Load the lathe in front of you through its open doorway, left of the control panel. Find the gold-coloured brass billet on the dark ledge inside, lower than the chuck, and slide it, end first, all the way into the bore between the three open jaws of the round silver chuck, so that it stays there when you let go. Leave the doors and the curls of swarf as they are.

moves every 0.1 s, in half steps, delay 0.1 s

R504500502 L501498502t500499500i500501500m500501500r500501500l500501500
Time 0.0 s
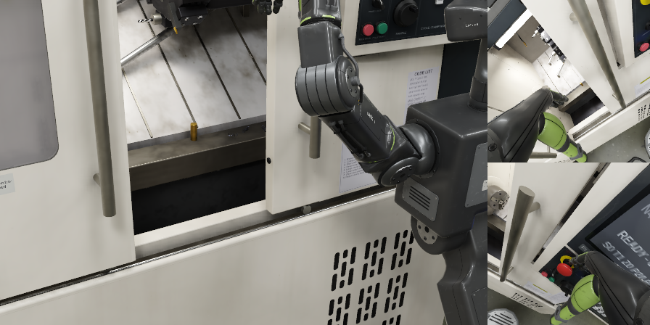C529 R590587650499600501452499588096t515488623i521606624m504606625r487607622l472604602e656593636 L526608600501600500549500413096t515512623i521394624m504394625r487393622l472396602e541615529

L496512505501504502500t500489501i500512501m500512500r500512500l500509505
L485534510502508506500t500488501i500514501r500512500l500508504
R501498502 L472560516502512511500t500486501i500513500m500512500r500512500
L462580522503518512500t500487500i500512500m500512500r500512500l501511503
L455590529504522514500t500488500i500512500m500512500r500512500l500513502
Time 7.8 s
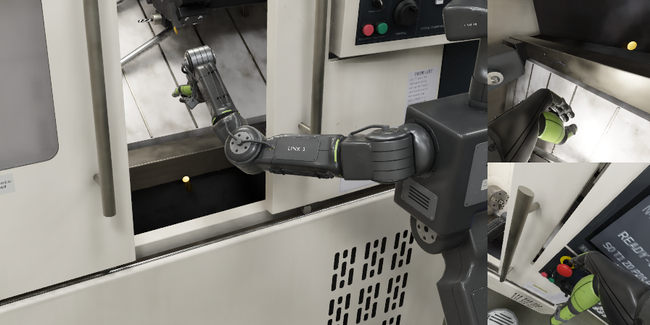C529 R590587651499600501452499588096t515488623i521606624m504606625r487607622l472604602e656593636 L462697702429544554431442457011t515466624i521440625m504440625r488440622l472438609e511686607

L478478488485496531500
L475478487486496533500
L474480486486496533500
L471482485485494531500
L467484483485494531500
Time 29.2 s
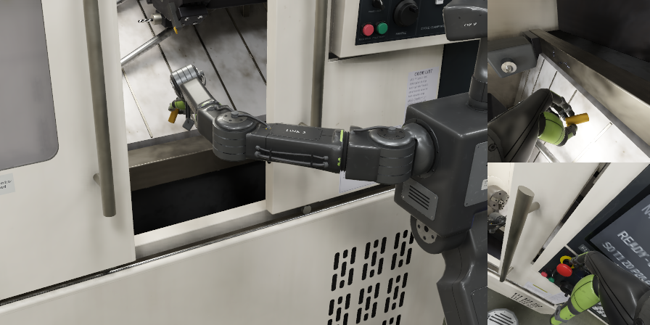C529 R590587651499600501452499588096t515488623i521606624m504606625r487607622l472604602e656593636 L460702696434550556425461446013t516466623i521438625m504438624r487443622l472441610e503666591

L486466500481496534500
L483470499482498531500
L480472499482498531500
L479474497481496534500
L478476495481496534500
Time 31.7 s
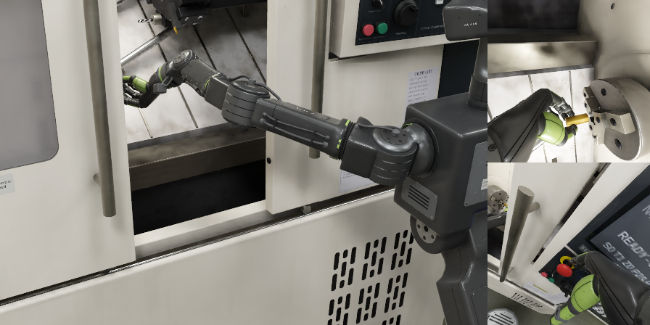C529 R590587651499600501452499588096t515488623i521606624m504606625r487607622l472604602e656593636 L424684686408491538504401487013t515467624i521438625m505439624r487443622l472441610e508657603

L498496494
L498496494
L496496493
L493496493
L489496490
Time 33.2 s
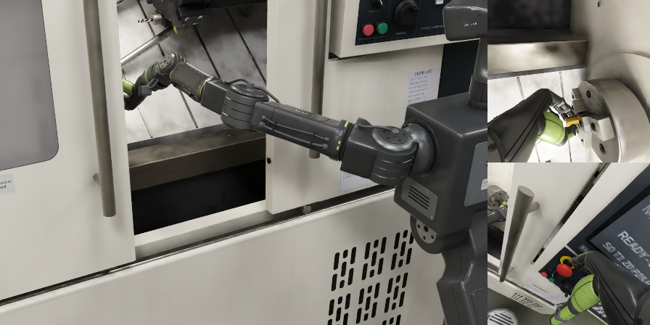C529 R590587651499600501452499588096t515488623i521606624m504606625r487607622l472604602e656593636 L417684681408491538504401487014t515467624i521438625m505439624r487443622l472441610e508659603

Lt500503500i500497500m500497500r500496500l500496500
Lt500505500i500495500m500495500r500494500l500494500
Lt500512500i500487499m500487500r500487500l500484500
Li500489500m500490501
Li500494500r500490500
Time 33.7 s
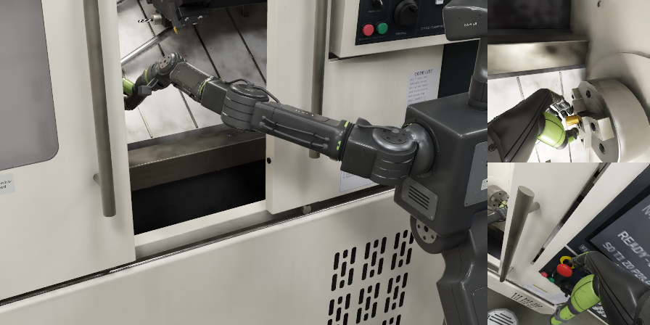C529 R590587651499600501452499588096t515488623i521606624m504606625r487607622l472604602e656593636 L417684681408491538504401487037t515478624i521426625m505427625r487431622l472426610e508659603

Lr500494500l500497499
Li500501500
L504498500
L509498503
L516500506
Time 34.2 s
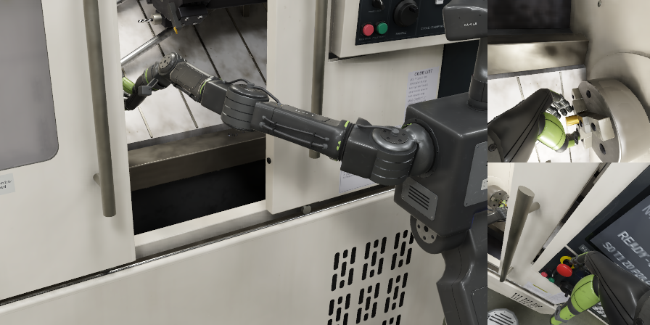C529 R590587651499600501452499588096t515488623i521606624m504606625r487607622l472604602e656593636 L417685682408491538504401487040t515481624i521425625m505425625r487425622l472424609e508659603

L525498510
L531496511
L531492511
L527486509
L519480507
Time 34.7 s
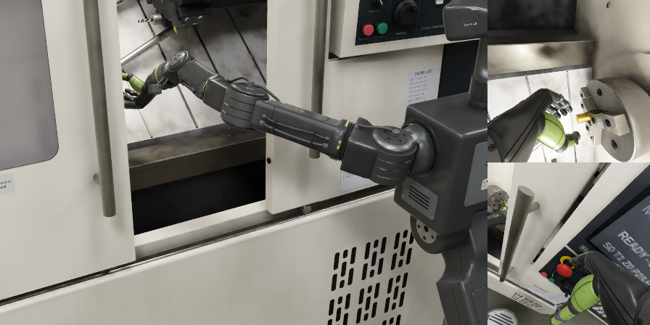C529 R590587651499600501452499588096t515488623i521606624m504606625r487607622l472604602e656593636 L424684685408491538504401487040t515481624i521425625m505425625r487425622l472424609e508657602

L510476501
L501476497
L494478494
L493482493
L492484491
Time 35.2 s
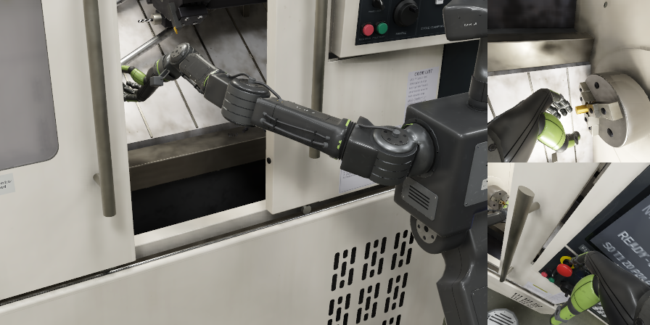C529 R590587651499600501452499588096t515488623i521606624m504606625r487607622l472604602e656593636 L423679685408491538504401487040t515481624i521425625m505425625r487425622l472424609e508656602

L492488491
L493490493
hold
hold
Li501501500
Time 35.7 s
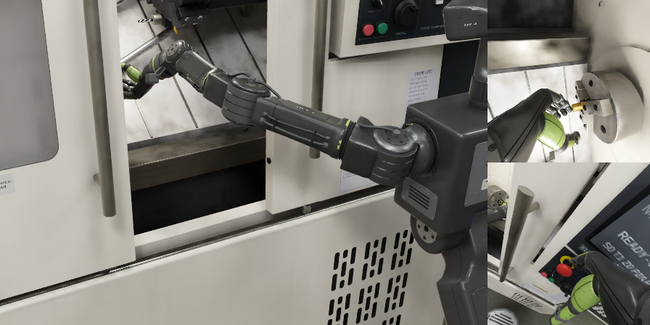C529 R590587651499600501452499588096t515488623i521606624m504606625r487607622l472604602e656593636 L421677684408491539504401487041t515481624i520425625m505425625r487425622l472424609e508655602

hold
L505496497t500507500i501494500m499494500r500493500l501493500
L518496502t500508500i501491500m499492500r500492500l501494500
L538496507i501491500
L560498501i500497500m500497500l500497500
L577496486e488478453
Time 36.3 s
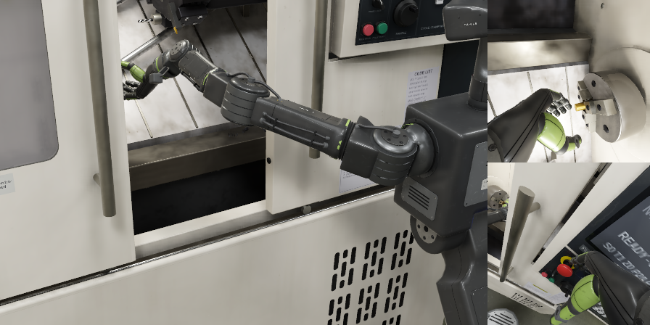C529 R590587651500600501452499588096t515488623i521606624m504606625r487607622l472604602e656593636 L426677684408491538504401487056t515488624i522416625m504418625r487418622l473418609e507654598

L584496467i499501500e486478438
L581496452e486486430
L571498444i500501500
L561500446
L545498456
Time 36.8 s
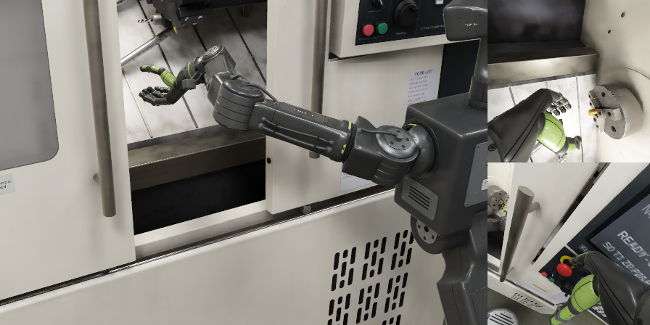C529 R590587651499600500452499588096t515488623i521606624m504606625r487607622l472604602e656593636 L445677675408491539504401487056t515489624i521417625m504418625r487417622l473415609e504650584

L533496469500500500500
L518496484
hold
hold
hold
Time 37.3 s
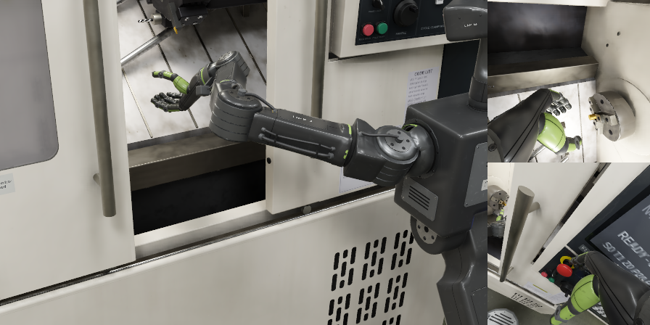C529 R590587651499600500452499588096t515488623i521606624m504606625r487607622l472604602e656593636 L452677668408491539504401487056t515489624i521418625m504418625r487417622l473415609e503651576

hold
hold
hold
hold
hold
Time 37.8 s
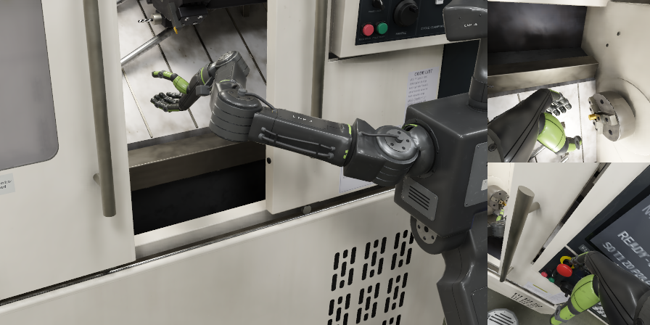C529 R590587651499600501452499588096t515488623i521606624m504606625r487607622l472604602e656593636 L452677668408491539504401487056t515489624i521418625m504418625r487417622l473415609e503651576

hold
hold
hold
hold
hold
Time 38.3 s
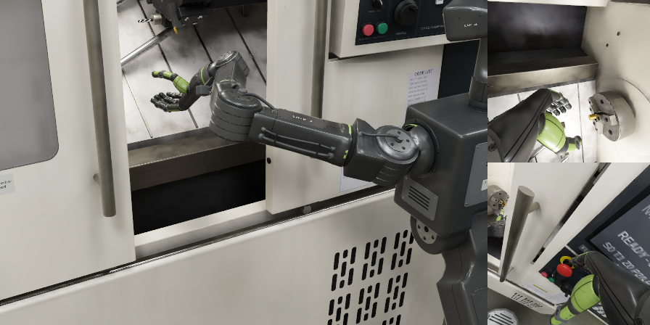C529 R590587651499600501452499588096t515488623i521606624m504606625r487607622l472604602e656593636 L452677668408491539504401487056t515489624i521418625m504418625r487417622l473415609e503651576

done
